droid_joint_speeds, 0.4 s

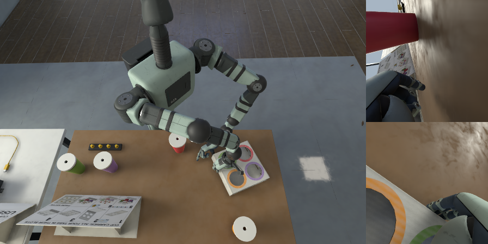R joints 101 -18 30 74 39 -32 134, 466 -7 47, 27 33 -91, -55 -72 -42, 81, tips 13 -8 103, 18 88 105, 3 90 105, -10 91 102. L joints 74 23 37 98 -23 -7 -172, 351 -34 10, 47 -55 -70, 66 74 -13, 59, tips 4 9 101, 12 -89 104, 6 -36 62, -8 -34 56. Torso joints 799. Base. Camera 555 -338 1106, -38 31 -87, 70 72 -5

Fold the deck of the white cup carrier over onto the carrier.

[-0.02, 0.00, -0.01, -0.02, 0.00, 0.01, -0.01, 0.00, 0.003, -0.001, 0.001, 0.000, 0.000, 0.000, 0.000, 0.000, 0.000, 0.000, -0.002, 0.002, 0.00, 0.00, 0.00, 0.00, 0.00, 0.00, 0.00, 0.30, 0.000, 0.000, 0.000, 0.000, 0.000, 0.000, 0.000, 0.000, 0.000, 0.000, 0.000, 0.000, 0.000, 0.000, 0.000, 0.000]
